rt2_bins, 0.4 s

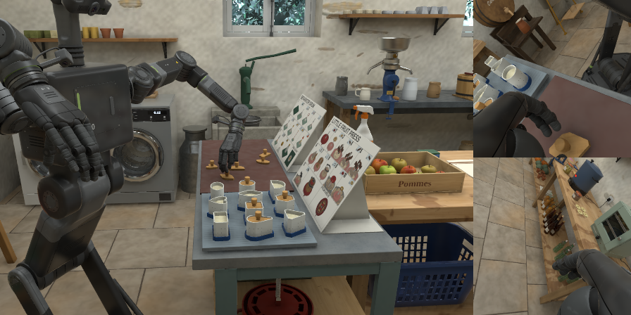R 369 -360 363, 0 0 -100, 100 0 0, 96, tips 15 -12 123, 21 106 124, 4 106 125, -13 107 122, -28 104 102. L 208 497 55, 1 0 -100, -9 100 0, 30, tips 15 -24 124, 24 -69 126, 6 -69 125, -10 -40 66, -22 -40 59. Base. Camera 902 -796 587, -43 85 -32, 89 45 0

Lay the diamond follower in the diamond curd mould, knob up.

0 128 128 128 128 128 128 0 128 128 128 128 128 128 128 128 128 128 128 128 128 128 128 128 128 119 128 128 128 228 128 125 128 128 134 127 128 133 128 128 128 128 128 128 128 128 128 128
